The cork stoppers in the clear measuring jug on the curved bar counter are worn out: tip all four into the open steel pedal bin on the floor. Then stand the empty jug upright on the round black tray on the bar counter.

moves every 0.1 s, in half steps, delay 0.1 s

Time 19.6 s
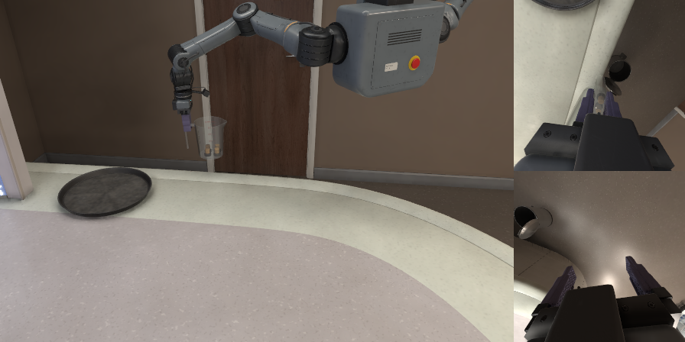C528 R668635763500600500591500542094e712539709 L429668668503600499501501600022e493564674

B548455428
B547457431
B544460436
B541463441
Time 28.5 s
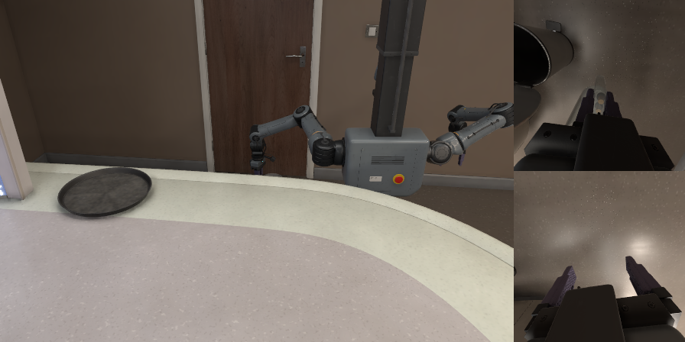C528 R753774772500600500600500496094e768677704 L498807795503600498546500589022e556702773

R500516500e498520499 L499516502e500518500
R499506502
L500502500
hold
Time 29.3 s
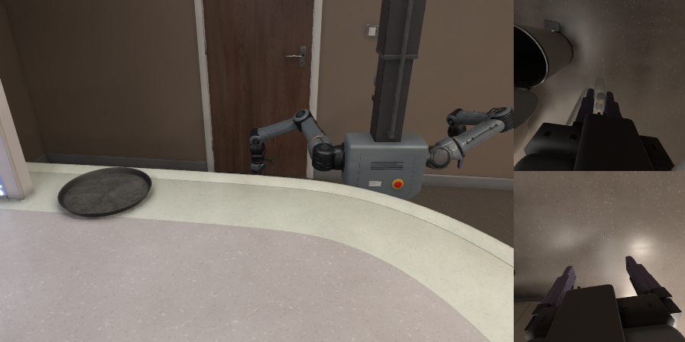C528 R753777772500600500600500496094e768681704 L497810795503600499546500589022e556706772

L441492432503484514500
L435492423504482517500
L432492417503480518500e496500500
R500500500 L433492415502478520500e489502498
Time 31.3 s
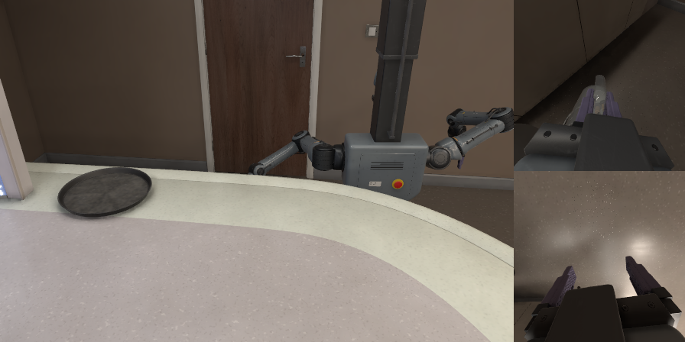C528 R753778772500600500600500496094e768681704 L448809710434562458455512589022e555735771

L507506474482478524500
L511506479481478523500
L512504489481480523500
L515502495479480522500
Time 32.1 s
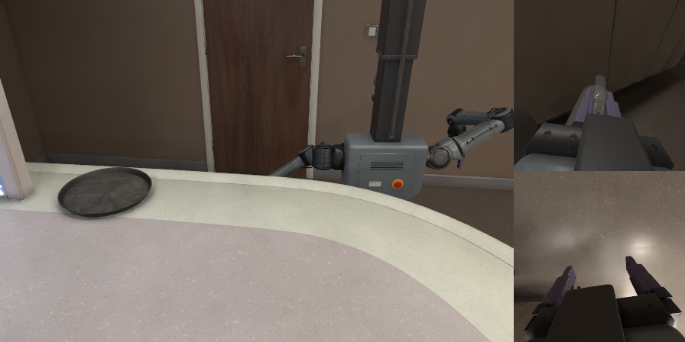C528 R753778772500600500600500496094e768681704 L454810706437518425426514566022e564753766

L528492534471496524500
L529492537471500524500
L530496538471500524500
L532498539471500524500
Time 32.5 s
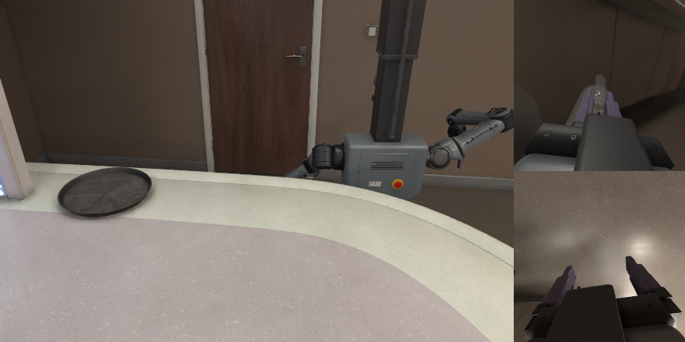C528 R753778772500600500600500496094e768681704 L460809714438490422422514561022e569762761

L530502538469500523500
L527504536473500521500
L518504521484500514500
L506500506494502506500
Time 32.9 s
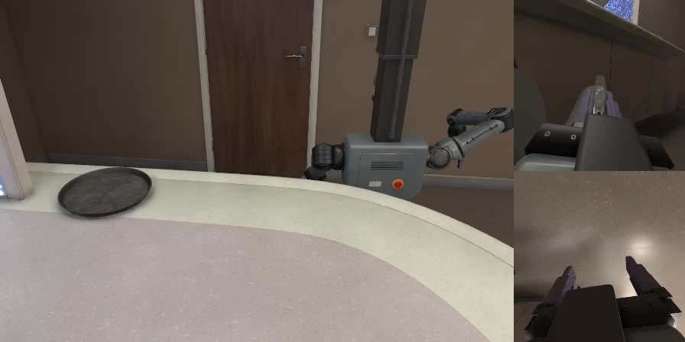C528 R753778772500600500600500496094e768681704 L467810722442465427419513558022e571774752

hold
hold
hold
hold
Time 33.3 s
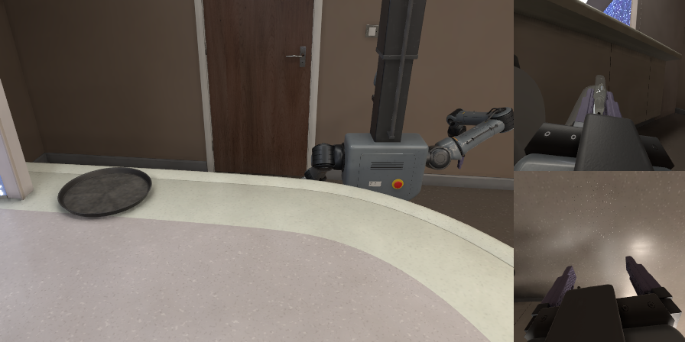C528 R753778772500600500600500496094e768682704 L467809723442463428420513558022e571775750

hold
hold
L498498499
L497498498499500502500
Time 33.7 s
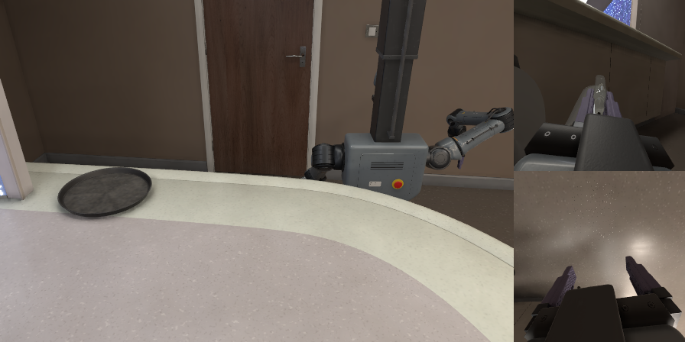C528 R753778772500600500600500496094e768682704 L467809723442463427420513558022e571775750

hold
hold
hold
L493474493505498496500
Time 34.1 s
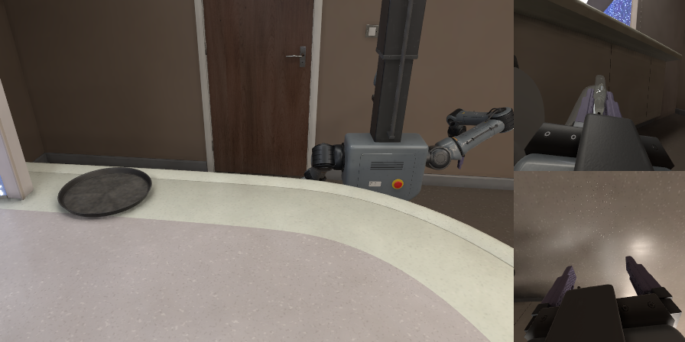C528 R753778772500600500600500496094e768682704 L467809722442463428420513558022e571776750

L484446485514494490500
L476428478519492486500
L471420475521492485500e501418558
L471416472522490483500
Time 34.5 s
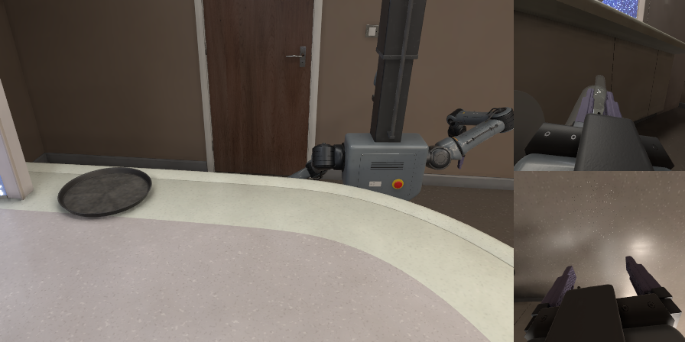C528 R753778772500600500600500496094e768682704 L463797718442477422418513556022e573767758

L469414471525488483500
L469418471528488482500
L469420473528488482500
L470424476527488484500
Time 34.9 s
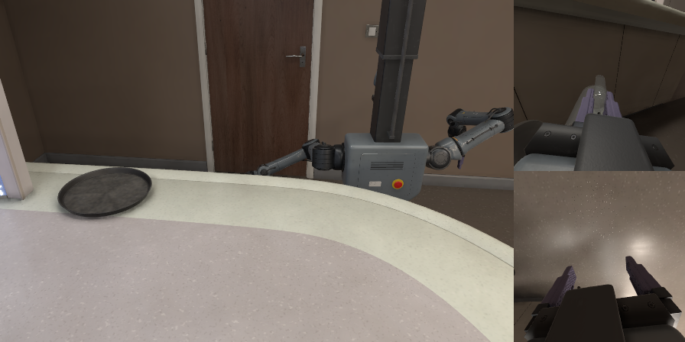C528 R753778772500600500600500496094e768682704 L456779712448502415416514552022e569745769

L469428478526486486500
L470430481527486487500
L470434483527486487500
L471438489527486487500e443394490
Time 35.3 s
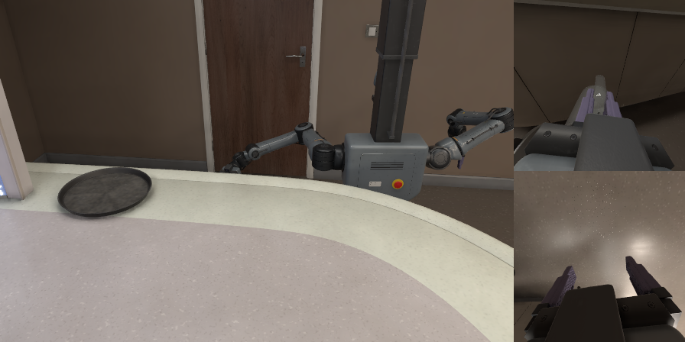C528 R753778772500600500600500496094e768682704 L450763707459527413412513546022e558724773

L474442493529486488500e442392480
L475446494530486491500
L476450497530484491500
L477452502530484491500
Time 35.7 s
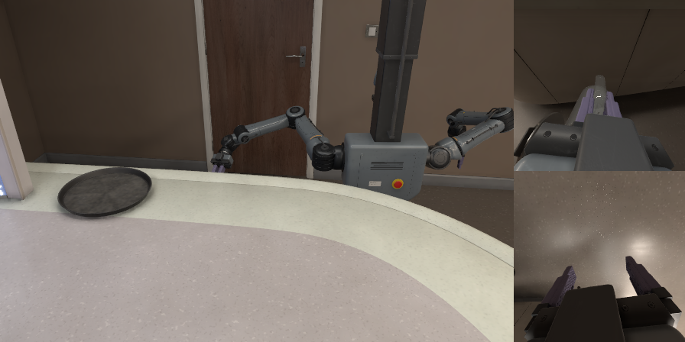C528 R753778772500600500600500496094e768681704 L444751706472550418409512539022e546701769

L477454507529484492500
L477460514530484493500
L478462519530484493500
L479464522529484495500
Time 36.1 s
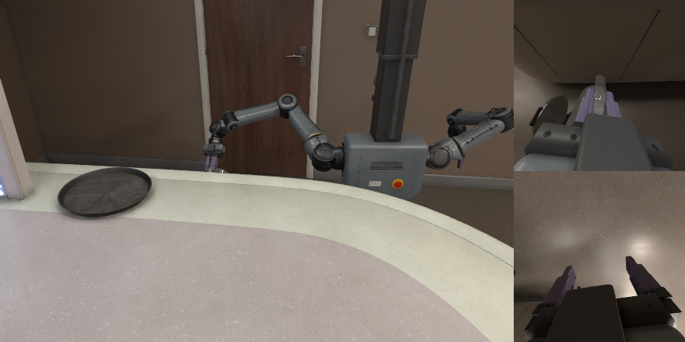C528 R753778772500600500600500496094e768681704 L439742708486569429405510529022e534681757

L480468528531484496500
L480472535531484496500
L480472539530484498500
L478474545531482500500
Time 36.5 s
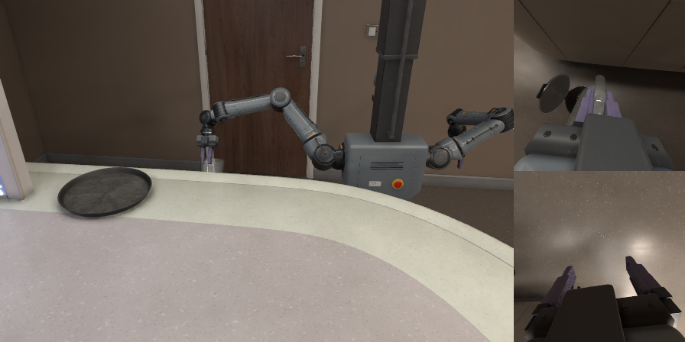C528 R753778772500600500600500496094e768681704 L435735715496584446402508519022e524667741

L478476553531482500500
L478480560532482502500
L478482564532484502500
L475484569531484503500
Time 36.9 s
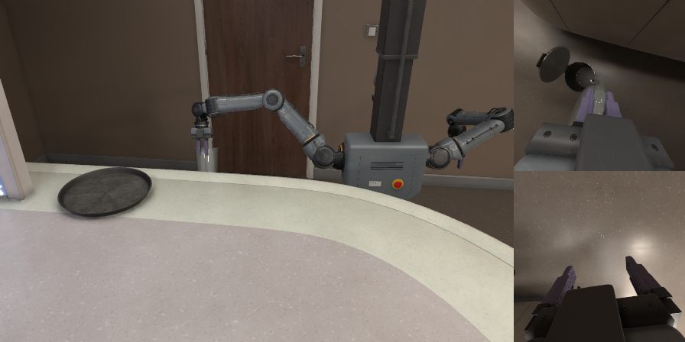C528 R753778772500600500600500496094e768681704 L430730727502595468400504507022e516662725

L472488577531482503500
L472492584530482505500
L471494586529484507500
L472498582527486506500
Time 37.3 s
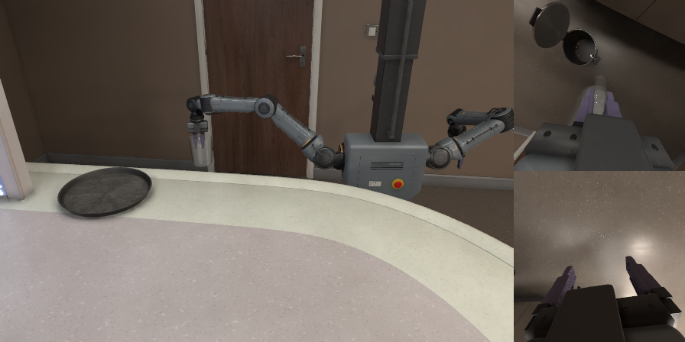C528 R753778772500600500600500496094e768681704 L424727745502600490400501494022e508666717

L476502568521488504500
L485502538512492503500
hold
L499500502
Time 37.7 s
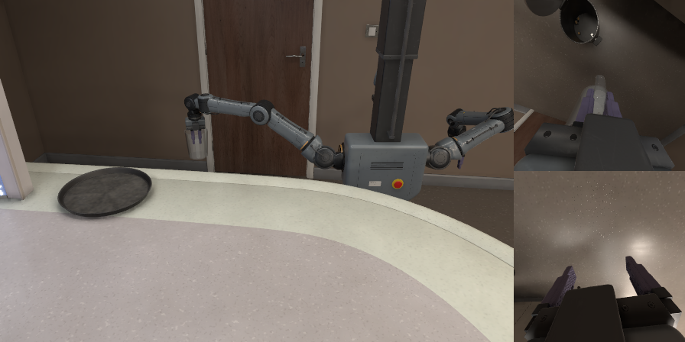C528 R753778772500600500600500496094e768681704 L420727756500600503401500486022e503673717

hold
hold
R499496502 L499494502
R500486500e500488500 L500486500e502484501
R500476500e500474500 L500476500e503470499
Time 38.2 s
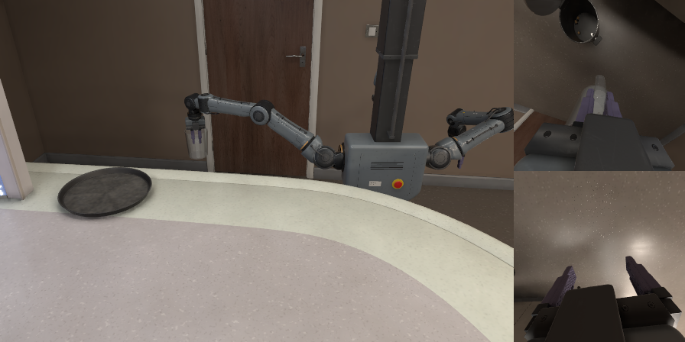C528 R753777772500600500600500496094e768681704 L420727756499600503401500486022e503673717

R499468502e500464500 L499466502e501462498
R500460500e500460500 L499458502e498460499
R500450500e499456497 L499450502e499456497
R498448499e499454497 L498446499e501456498
